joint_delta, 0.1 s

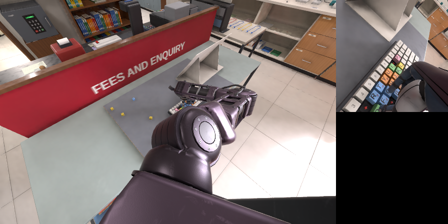R joints -57 49 39 98 35 -78 108, 114 -582 63, 7 12 -99, -49 -86 -13, 13, tips 13 20 105, 13 57 105, 5 36 62, -9 33 56, -18 33 50. Torso joints 715. Base. Head -72 54. Camera 70 -72 676, 18 -55 -81, -95 -30 0

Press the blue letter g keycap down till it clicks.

R487505505510506504500501t500500500i500502501m500500500r500500500l501500499 B500500500
